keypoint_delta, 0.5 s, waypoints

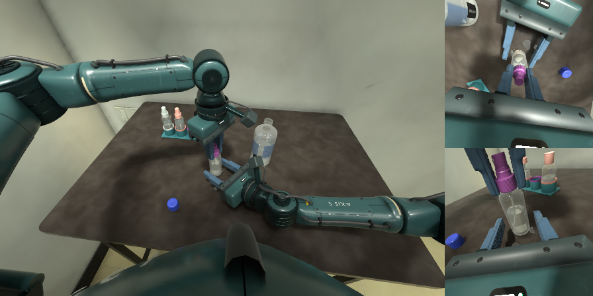R -18 401 316, -69 21 69, 71 0 70, 56. L -21 332 319, 0 100 0, -64 0 -77, 22. Base. Head 5 45. Camera 436, 0 71 71, 100 0 0

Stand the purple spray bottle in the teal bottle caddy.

R500500500500501500500501500 L471470527518501515482501486
